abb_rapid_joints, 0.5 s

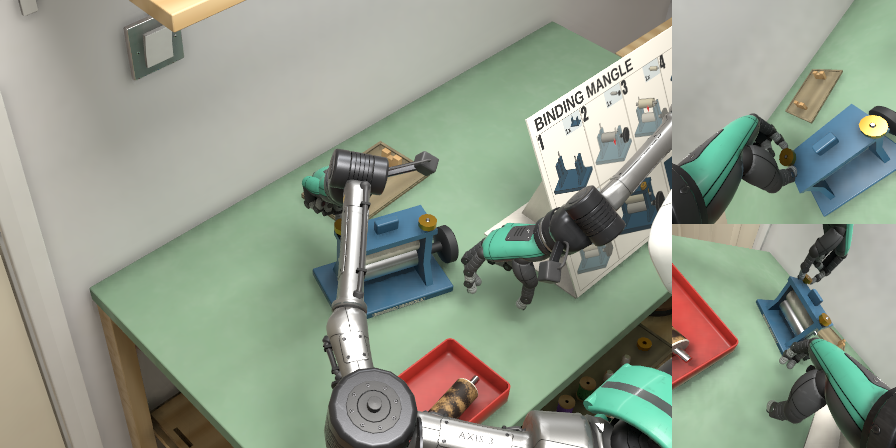R joints 129 32 -104 130 -113 71 -93, 434 18 883, 0 1 -100, 96 29 0, 59, tips 15 10 124, 24 84 126, 6 84 125, -10 40 66, -21 39 60. L joints 112 45 -81 91 81 -68 22, 639 140 955, 0 0 -100, -90 43 0, 16, tips 15 -25 124, 16 -68 126, 7 -44 70, -10 -40 63, -22 -40 57. Torso joints 140. Base. Camera -108 850 1967, 52 -49 -70, -68 -74 1
T_ROB_R: MoveAbsJ [129.3,31.9,-103.7,129.6,-112.8,71.2,-92.6], vmax, fine, tool0;
T_ROB_R: g_MoveTo 59.1;
T_ROB_R: Set_thumb [15.2,9.7,124.1];
T_ROB_R: Set_index [23.9,83.7,125.6];
T_ROB_R: Set_middle [6.4,83.9,125.1];
T_ROB_R: Set_ring [-9.9,40.4,66.2];
T_ROB_R: Set_little [-21.0,39.0,59.5];
T_ROB_L: MoveAbsJ [111.5,45.5,-81.0,90.9,81.4,-68.5,21.6], vmax, fine, tool0;
T_ROB_L: g_MoveTo 16.4;
T_ROB_L: Set_thumb [14.8,-24.6,124.2];
T_ROB_L: Set_index [15.8,-68.4,125.5];
T_ROB_L: Set_middle [6.8,-43.7,69.9];
T_ROB_L: Set_ring [-10.1,-40.2,63.3];
T_ROB_L: Set_little [-21.5,-40.1,57.2];
Set_torso [139.9];
Set_base [0.0,0.0,0.0];

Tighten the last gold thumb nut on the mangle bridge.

T_ROB_R: g_MoveTo 59.4;
T_ROB_R: Set_thumb [15.1,10.3,124.1];
T_ROB_R: Set_index [23.9,83.0,125.6];
T_ROB_R: Set_middle [6.4,83.2,125.1];
T_ROB_R: Set_ring [-9.9,40.5,65.8];
T_ROB_R: Set_little [-20.8,39.0,59.6];
T_ROB_L: g_MoveTo 0.0;
T_ROB_L: Set_thumb [13.9,-38.9,121.8];
T_ROB_L: Set_index [17.5,-52.1,122.2];
T_ROB_L: Set_middle [6.8,-43.7,70.1];
T_ROB_L: Set_ring [-10.1,-40.2,62.5];
T_ROB_L: Set_little [-21.3,-40.2,56.8];
Set_base [0.2,0.1,0.0];
